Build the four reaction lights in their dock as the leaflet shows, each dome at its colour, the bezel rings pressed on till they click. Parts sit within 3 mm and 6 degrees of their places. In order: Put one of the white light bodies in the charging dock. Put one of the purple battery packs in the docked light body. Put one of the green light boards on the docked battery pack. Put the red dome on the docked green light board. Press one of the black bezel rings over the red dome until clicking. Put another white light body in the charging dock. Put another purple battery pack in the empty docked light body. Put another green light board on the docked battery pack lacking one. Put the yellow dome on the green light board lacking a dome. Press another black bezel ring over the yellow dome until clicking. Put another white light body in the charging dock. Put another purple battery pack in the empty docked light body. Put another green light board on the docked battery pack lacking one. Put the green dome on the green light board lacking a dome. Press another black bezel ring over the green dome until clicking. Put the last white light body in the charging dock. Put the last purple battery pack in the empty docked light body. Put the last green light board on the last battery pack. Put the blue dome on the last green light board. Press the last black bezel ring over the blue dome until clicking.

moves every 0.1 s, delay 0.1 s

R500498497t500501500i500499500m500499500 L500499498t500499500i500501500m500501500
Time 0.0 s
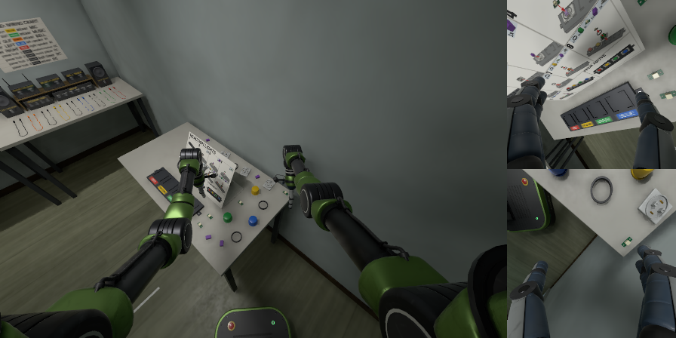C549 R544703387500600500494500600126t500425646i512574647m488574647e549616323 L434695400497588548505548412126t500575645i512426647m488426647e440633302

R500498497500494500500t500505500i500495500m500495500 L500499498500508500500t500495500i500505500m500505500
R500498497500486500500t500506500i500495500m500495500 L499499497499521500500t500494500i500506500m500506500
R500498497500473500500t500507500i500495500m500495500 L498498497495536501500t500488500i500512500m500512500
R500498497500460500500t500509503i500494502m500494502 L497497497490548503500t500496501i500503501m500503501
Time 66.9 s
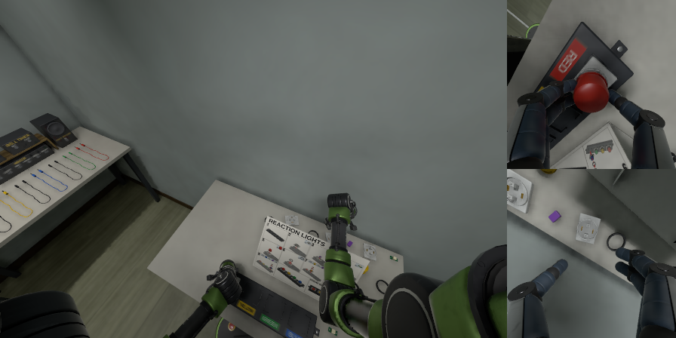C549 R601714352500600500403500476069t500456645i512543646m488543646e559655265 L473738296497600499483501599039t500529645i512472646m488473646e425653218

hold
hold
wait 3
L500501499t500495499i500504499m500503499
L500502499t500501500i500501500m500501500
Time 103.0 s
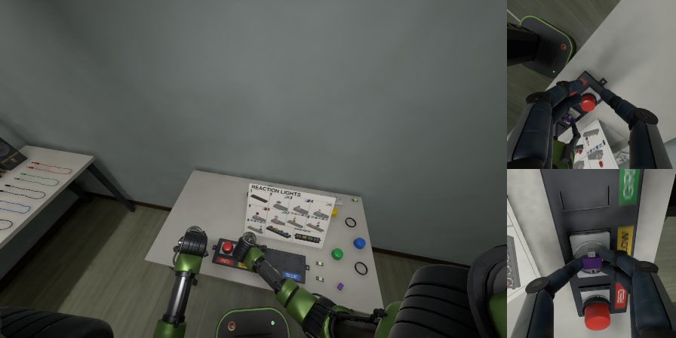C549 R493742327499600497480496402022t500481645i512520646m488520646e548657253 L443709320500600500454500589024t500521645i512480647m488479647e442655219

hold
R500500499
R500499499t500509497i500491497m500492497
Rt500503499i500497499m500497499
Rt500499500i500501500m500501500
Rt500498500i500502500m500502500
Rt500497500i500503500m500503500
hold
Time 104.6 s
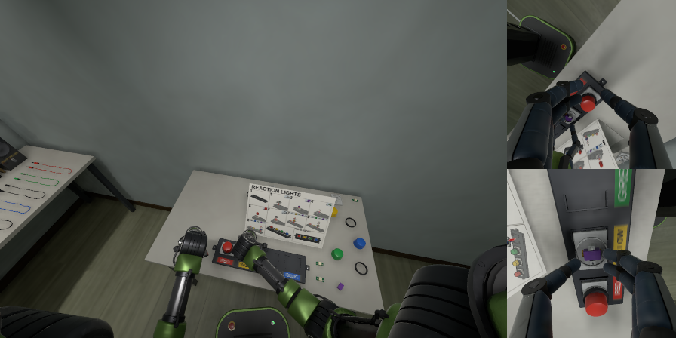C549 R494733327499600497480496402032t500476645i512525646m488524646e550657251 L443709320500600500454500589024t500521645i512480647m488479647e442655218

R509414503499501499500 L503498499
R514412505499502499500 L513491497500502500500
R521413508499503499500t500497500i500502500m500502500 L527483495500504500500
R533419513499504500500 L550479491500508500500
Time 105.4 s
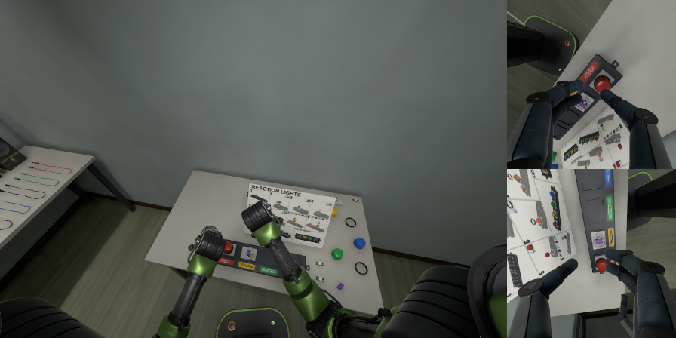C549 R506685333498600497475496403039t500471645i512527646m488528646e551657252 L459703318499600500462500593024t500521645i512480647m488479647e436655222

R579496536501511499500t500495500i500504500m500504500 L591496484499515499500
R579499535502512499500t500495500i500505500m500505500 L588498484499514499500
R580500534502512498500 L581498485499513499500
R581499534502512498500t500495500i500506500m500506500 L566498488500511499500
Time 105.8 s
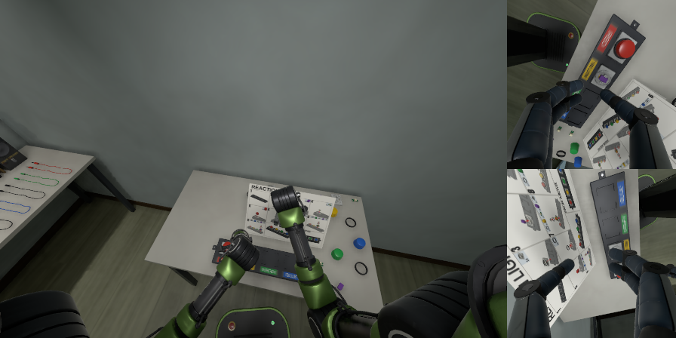C549 R532681346498600497462496407051t500465645i512533646m488533646e551657255 L491701313499600501480499598024t500521645i512480647m488479647e437657233

R583499536502512498500 L549498491500508499500
R583499537502512498500 L530499494499505499500
R583499537502511498500
R582499536501511498500
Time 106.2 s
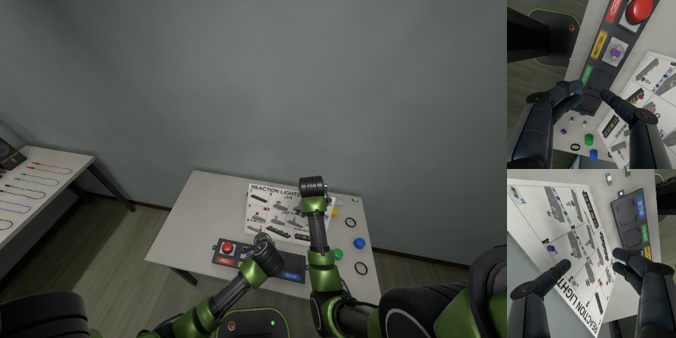C549 R555681356498600498452498412060t500461645i512538646m488538646e553656263 L508700310499600501489499599024t500521645i512480647m488479647e443657240

R581498537501511498500
R581499538501512498500
R582502538501512499500
R581510537501512499500
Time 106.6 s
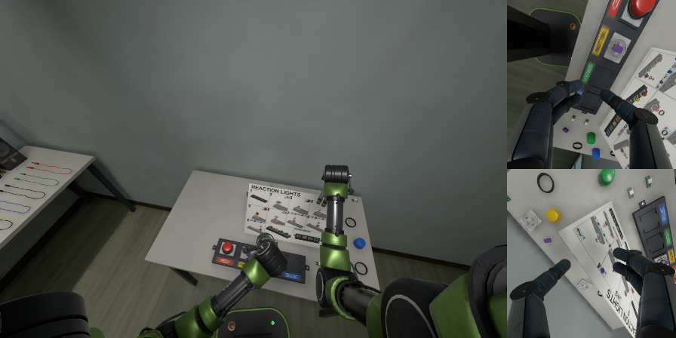C549 R584681370499600499440499420061t500460645i512539646m488539646e559652276 L510700310500600500491500600024t500521645i512480647m488479647e444657240

R576520534501511499500
R562534528501509499500
R546545521501507499500
R528546513
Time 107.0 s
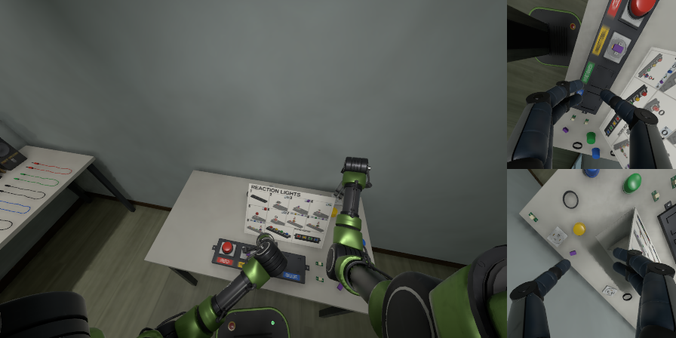C549 R608686381499600499431499428061t500460645i512539646m488539646e568646289 L510700309500600500491500600024t500521645i512480647m488479647e444657240

R514540507
R505526502
hold
hold
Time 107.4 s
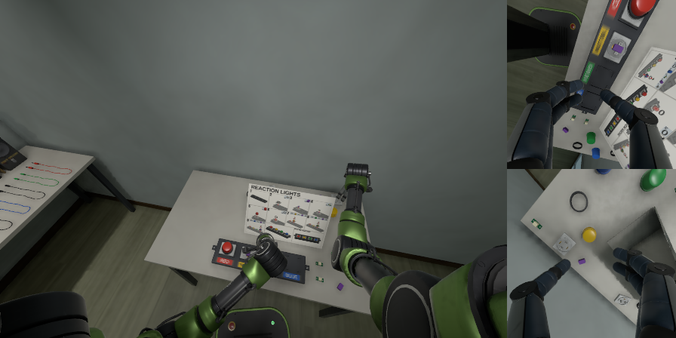C549 R616700385499600499428499430061t500460645i512539646m488539646e572643292 L510700309500600500491500600024t500521645i512480647m488479647e444657240

hold
hold
hold
hold
hold
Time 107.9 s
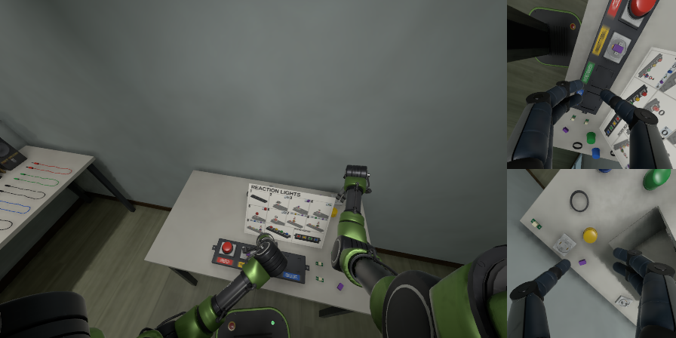C549 R616701385500600500428500430061t500460645i512539646m488539646e572643292 L510700309500600500491500600024t500521645i512480647m488479647e444657240

R498498499 L499499498
hold
hold
L499500498
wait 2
R499500499 L499501499
R499506499e500506501 L499506499e500507500
R499514499e500515501 L499515499e500516500
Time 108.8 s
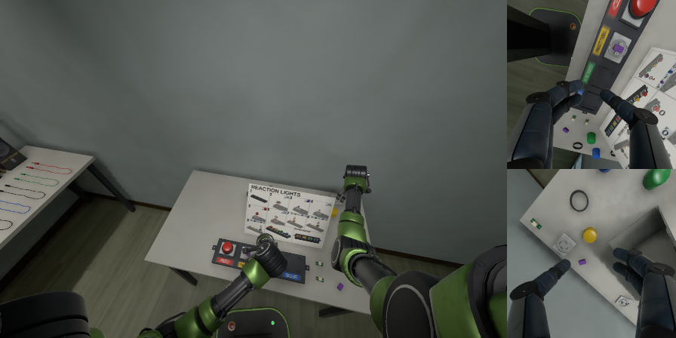C549 R616701385500600500428500430061t500460645i512539646m488539646e571643292 L510701309500600500491500600024t500521645i512480647m488479647e444657240

R499523499e500523501 L498524499e500524500
R499530499e500527501 L499531499e499527500
R499531499e500527501 L499532499e499528500
R499530499e500527501 L499530499e500528500
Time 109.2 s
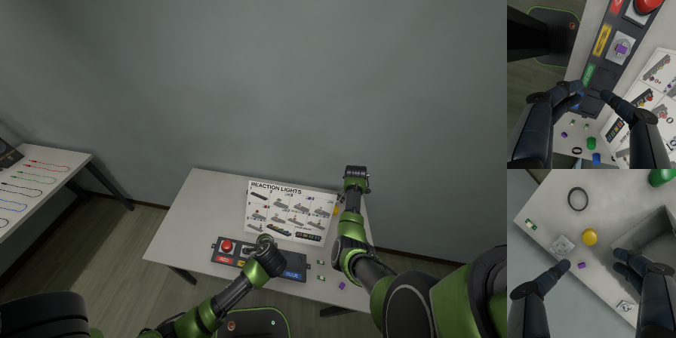C549 R616702385500600500428500430061t500460645i512539646m488539646e571642292 L510701309500600500491500600024t500521645i512480647m488479647e444656240

R499528499e500527501 L499529499e500528500
R499526499e500527501 L499527498e500528500
R499526499e500527501 L499527498e500528500
R499526499e500527501 L499527499e500528500
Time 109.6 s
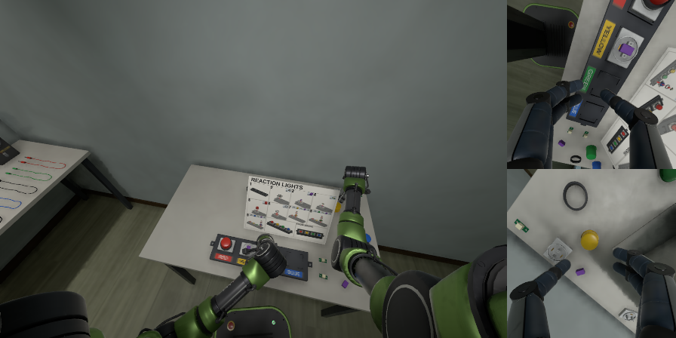C549 R616703385500600500428500430061t500460645i512539646m488539646e571642292 L510702309500600500491500600024t500521645i512480647m488479647e444656240

R499527499e500527501 L499528499e500528500
R499524499e500527501 L499525499e501528500
R499518499e500526501 L499518499e501526501
L499510499
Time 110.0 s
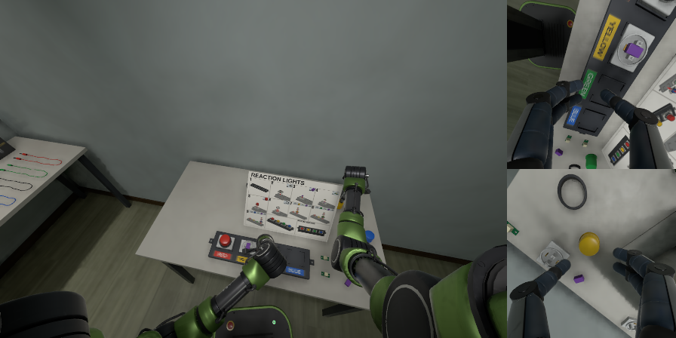C549 R616702385500600500428500430061t500460645i512539646m488539646e571642292 L510702309500600500491500600024t500521645i512480647m488479647e444656240

hold
hold
hold
R513499493500503500500
R529498486500507500500
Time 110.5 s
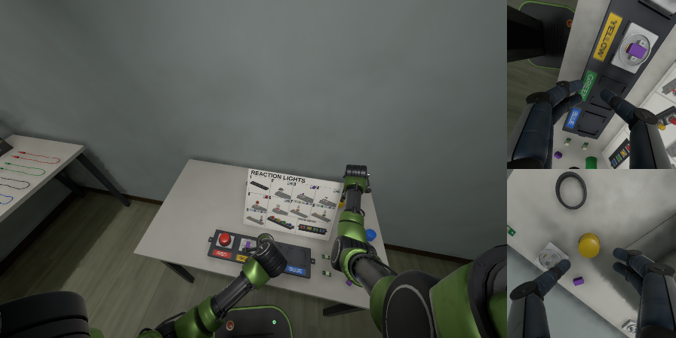C549 R616701385500600500428500430061t500460645i512539646m488539646e571643292 L510700309500600500491500600024t500521645i512480647m488479647e444657240

R549497477500512500500
R563497469500516500500
R571497462500518500500
R574498456500519499500
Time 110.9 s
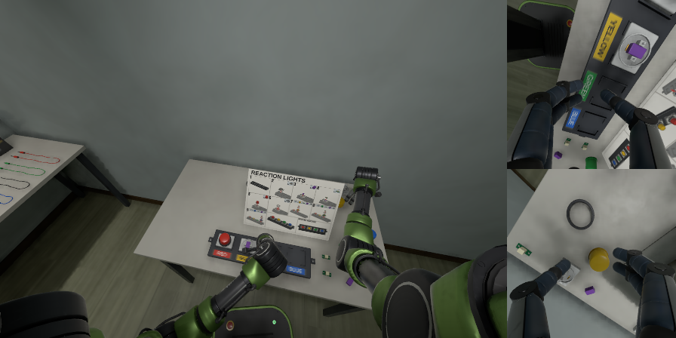C549 R629700380500600500421500439061t500460645i512539646m488539646e576643291 L510700309500600500491500600024t500521645i512480647m488479647e444657240

R573499451500520499500
R571500446500520499500 L501499499
R568499441500520499500 L512500497501502500500
R567498437500519499500 L527500495501505500500
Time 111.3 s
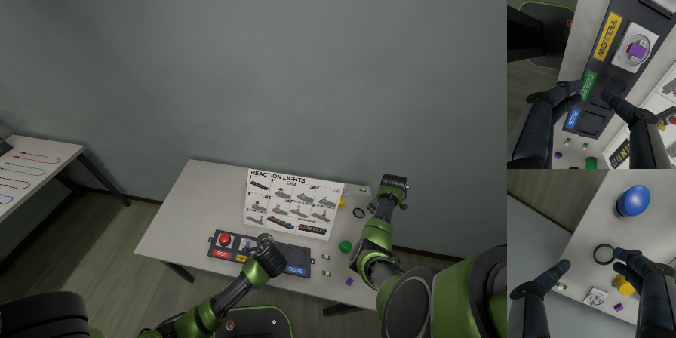C549 R652700365500600500410500457061t500460645i512539646m488539646e585642288 L510700309500600500491500600024t500521645i512480647m488479647e444657240

R565498435500519499500 L547501492500508500500
R563499433500519500500 L562501490500510500500
R559499432500520500500 L573502487500512500500
R555498429500520500500 L578503486500513500500
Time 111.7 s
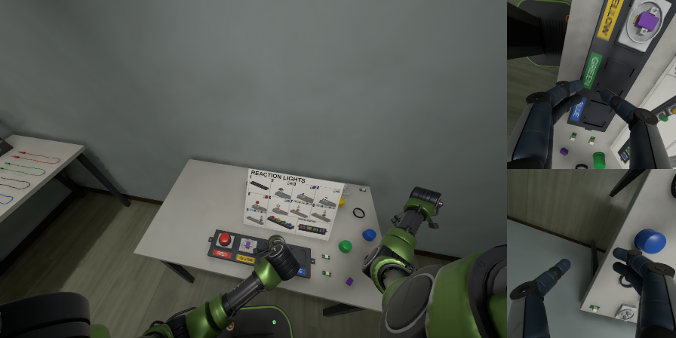C549 R674700345500600501403500478061t500460645i512539646m488539646e593641283 L523701308499600500498500600024t500521645i512480647m488479647e451657244

R551498426499519499500 L579505486500513499500
R547499424499519499500 L579507486500513499500
R541499426499518499500 L579511486500513499500
R535499432500517500500 L578515486500513499500
